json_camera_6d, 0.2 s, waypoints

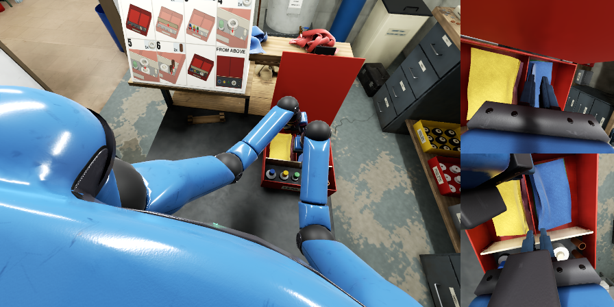R 301 -1 800, 14 29 95, 98 8 -17, 14. L 315 -105 862, 49 28 83, 87 -12 -47, 14. Base. Head 26 60. Camera 800, 0 -50 -87
{"right": {"position": [0.301, -0.001, 0.800], "rotation": [0.124, -0.955, 0.271, 0.983, 0.080, -0.168], "gripper": 0.014}, "left": {"position": [0.315, -0.105, 0.862], "rotation": [0.029, -0.952, 0.303, 0.872, -0.124, -0.474], "gripper": 0.014}, "base": [0.000, 0.000, 0.000], "head": [0.451, 1.050]}

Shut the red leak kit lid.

{"right": {"position": [0.303, -0.003, 0.791], "rotation": [0.122, -0.955, 0.272, 0.982, 0.077, -0.170], "gripper": 0.014}, "left": {"position": [0.309, -0.105, 0.857], "rotation": [0.029, -0.953, 0.303, 0.872, -0.124, -0.474], "gripper": 0.014}, "base": [0.000, 0.000, -0.001], "head": [0.449, 1.050]}
